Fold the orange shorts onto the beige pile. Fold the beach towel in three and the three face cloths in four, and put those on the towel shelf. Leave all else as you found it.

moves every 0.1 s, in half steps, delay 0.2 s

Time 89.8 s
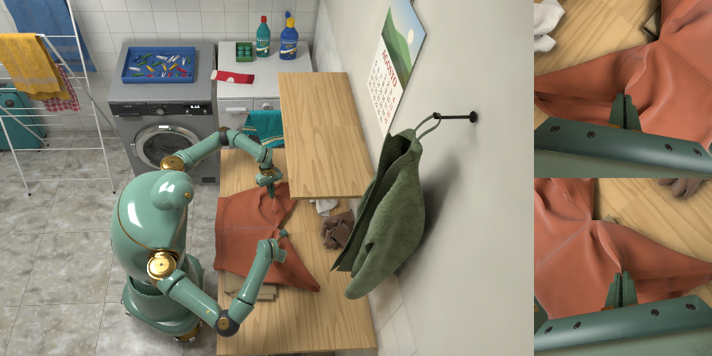C552 R519877445518590539591500458003e474854367 L515882520521589459412499452002e459856590

R546478522510518494500 L543472483488480492500
R547480524511518491500 L545474484488478492500
R550492523508518492500 L549486482492480492500
R555502523505520496500 L553498481496480495500
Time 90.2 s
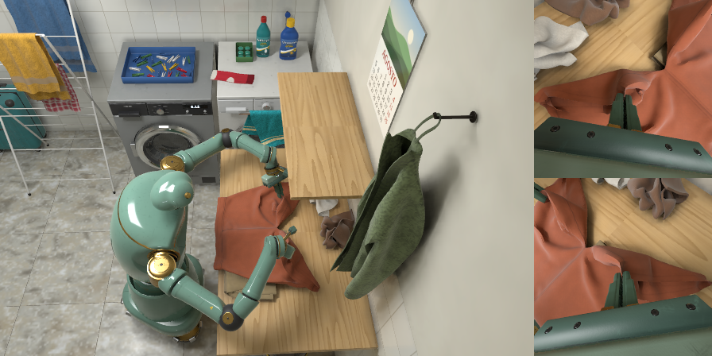C552 R530872451528585544584500446003e478854373 L526876515533584456421498438002e464855585

R556506525503520497500 L556502479497480497500
R556508525503520497500 L558502478498480496500
R555508523503520497500 L556504479498480496500
R555510523503518497500 L553508481498480496500
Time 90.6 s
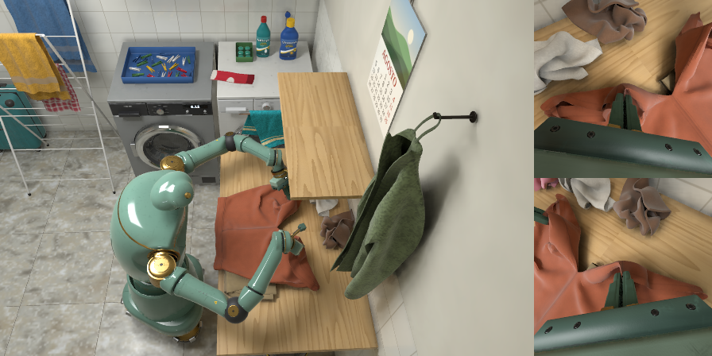C552 R541873456535583543577500436003e481854379 L537876512540581458430498429002e468855579

R548518521501514497500 L545516484499486498500
R543528519497512499500 L540522486502490499500
R540532518498510501500 L538528487503492501500
R539532516498508501500 L535528486503492501500
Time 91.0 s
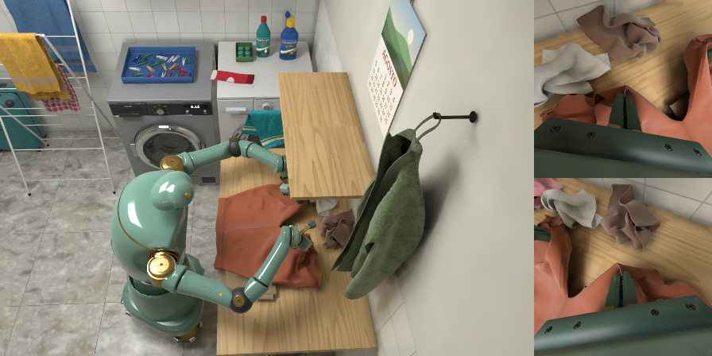C552 R553876462542582539568500427003e486855390 L549879507546581463440498420002e474855569

R538532513498508501500 L535528486503490501500
R535532512498508501500 L536526487503492501500
R527534508496506502500 L531528492502494504500
R520538507495504504500 L524530496502498504500
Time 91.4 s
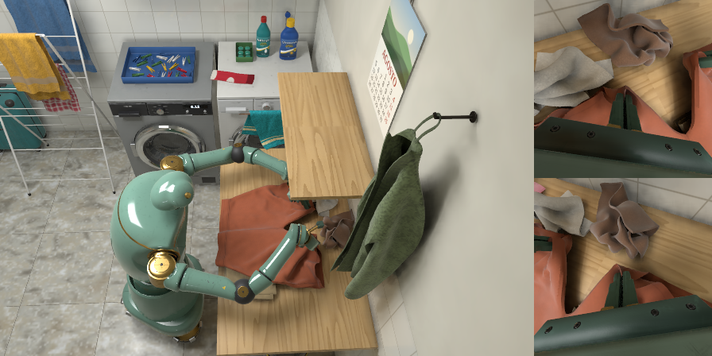C552 R561883465542584535564500423003e487857397 L556884504547582467444499417002e477856562

R516540507495500504500 L518530497503500503500
R515536505497500503500 L516526496504500505500
R510522503 L509516496
L502504499
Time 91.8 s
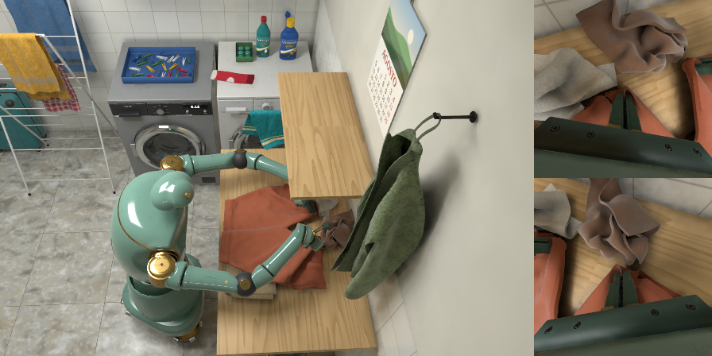C552 R566891467540586532562500422003e488858404 L562891503545584469446498416002e479858555

hold
hold
hold
R496498512498496501500 L498498486500502500500
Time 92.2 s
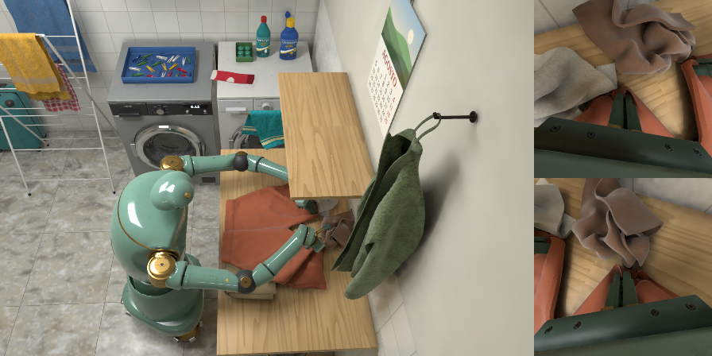C552 R567894467540586531562500422003e488859406 L563893503543585470446498416002e480858552

R495496524498492501521 L496496476500506500522
R496496521 L496496480
hold
hold
